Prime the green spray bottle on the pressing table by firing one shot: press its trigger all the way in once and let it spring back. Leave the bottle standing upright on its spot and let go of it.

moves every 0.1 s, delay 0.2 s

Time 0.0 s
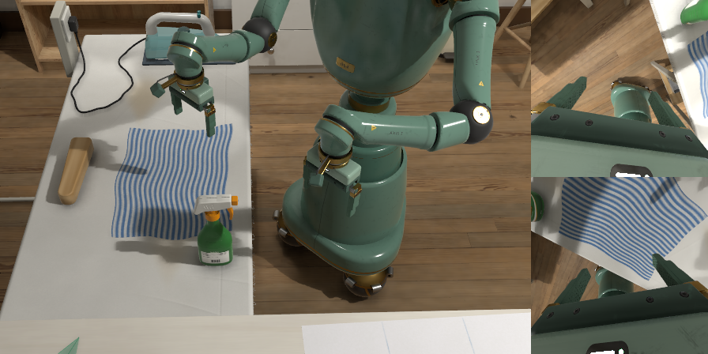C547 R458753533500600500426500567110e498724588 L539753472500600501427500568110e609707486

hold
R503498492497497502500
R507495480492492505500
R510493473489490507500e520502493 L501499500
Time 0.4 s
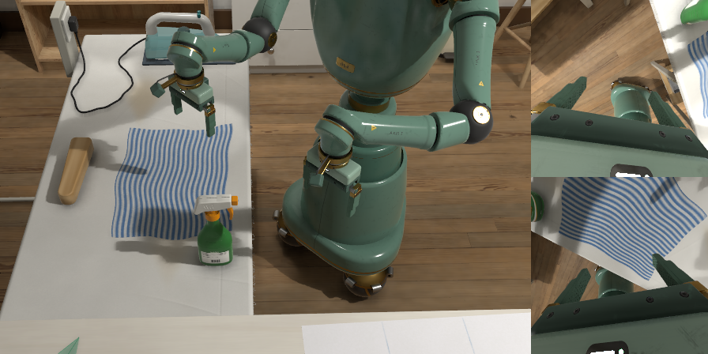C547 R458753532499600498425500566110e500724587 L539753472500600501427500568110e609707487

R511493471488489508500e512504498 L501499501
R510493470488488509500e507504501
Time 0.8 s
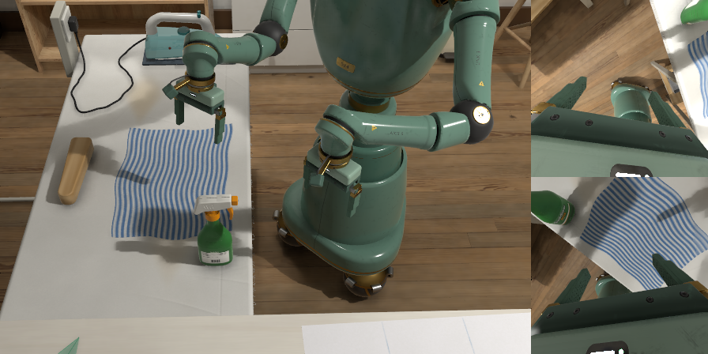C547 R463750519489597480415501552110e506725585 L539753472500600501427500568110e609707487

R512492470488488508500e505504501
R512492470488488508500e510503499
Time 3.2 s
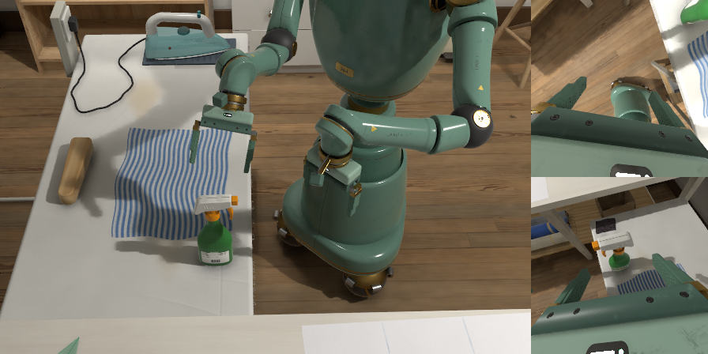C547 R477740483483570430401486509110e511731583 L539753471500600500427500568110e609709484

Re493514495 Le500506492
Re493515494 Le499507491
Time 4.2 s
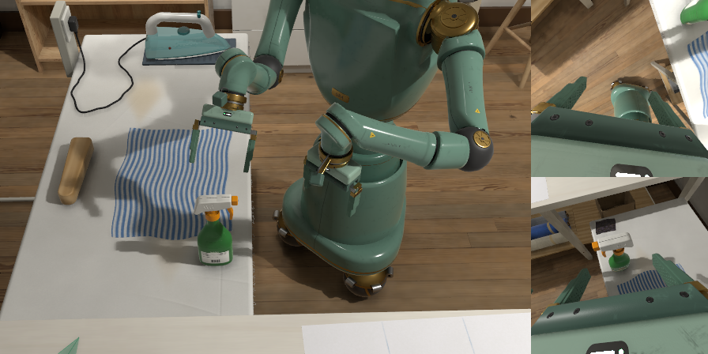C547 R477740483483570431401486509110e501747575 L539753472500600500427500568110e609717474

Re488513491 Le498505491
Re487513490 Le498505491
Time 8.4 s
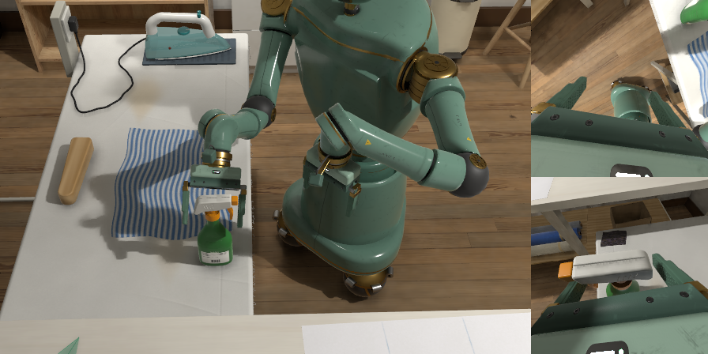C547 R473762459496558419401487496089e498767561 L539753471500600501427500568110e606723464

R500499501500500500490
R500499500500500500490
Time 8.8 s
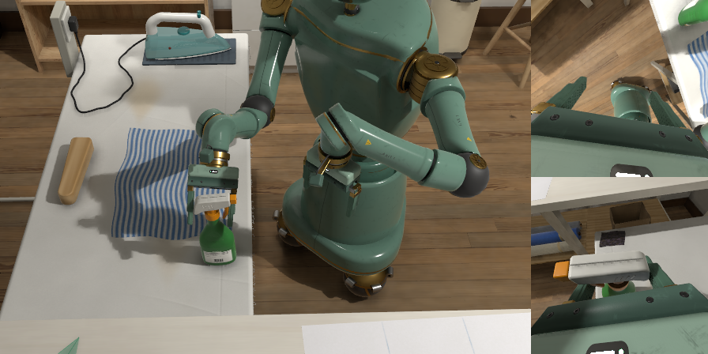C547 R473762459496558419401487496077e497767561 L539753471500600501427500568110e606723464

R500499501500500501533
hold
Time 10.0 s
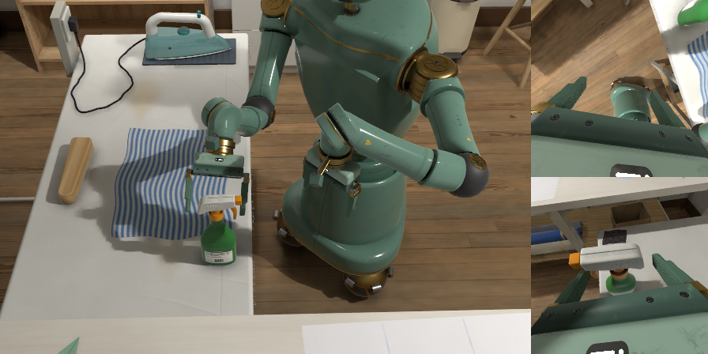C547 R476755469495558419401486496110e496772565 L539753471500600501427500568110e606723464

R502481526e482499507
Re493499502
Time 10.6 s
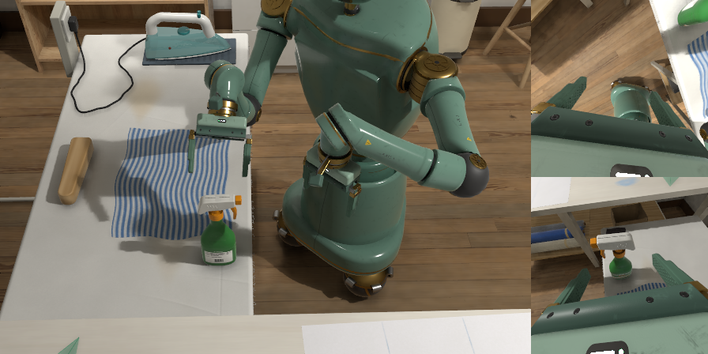C547 R477746483495558419401486496110e488772568 L539753471500600501427500568110e606723464

hold
hold
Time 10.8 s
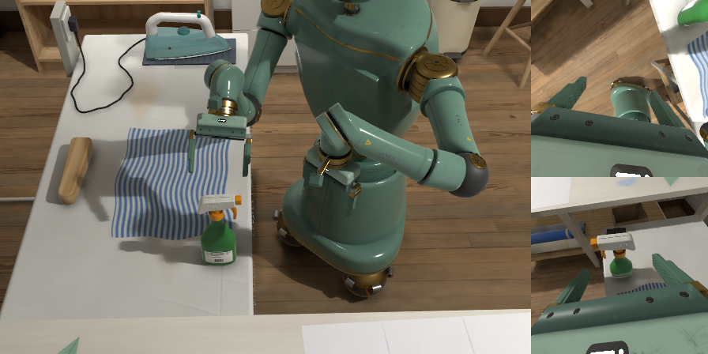C547 R477745483496558419401487496110e488772568 L539753472500600501427500568110e606723464

R500499501
hold
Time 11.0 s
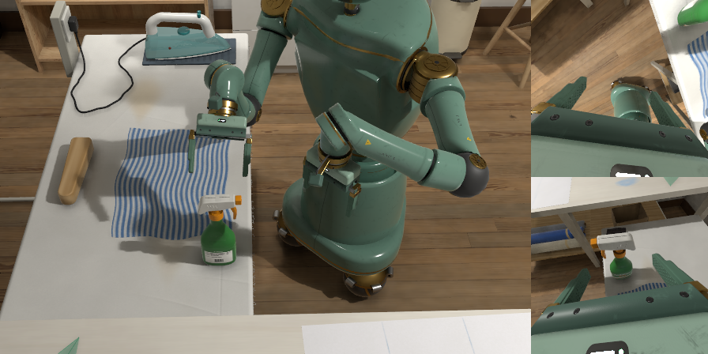C547 R477746483496558419401487496110e488772568 L539753471500600501427500568110e606723464

hold
hold
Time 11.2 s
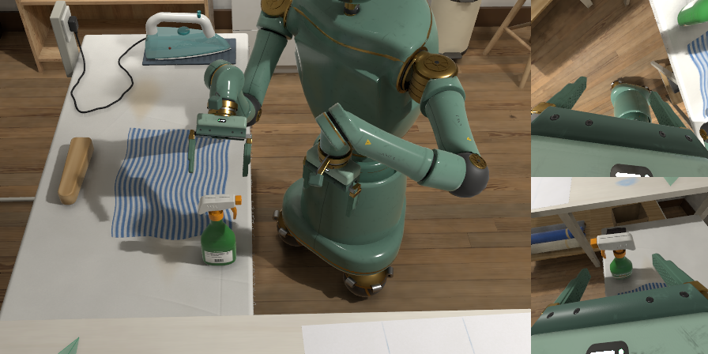C547 R477745483496558419401487496110e488772568 L539753472500600501427500568110e606723464

hold
hold
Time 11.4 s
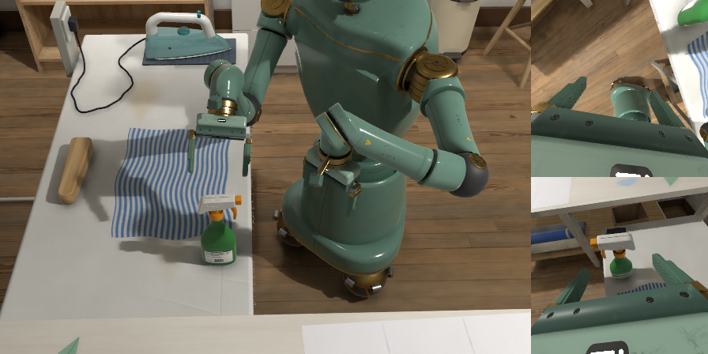C547 R477745483496558419401487496110e488772568 L539753472500600501427500568110e606723464

done
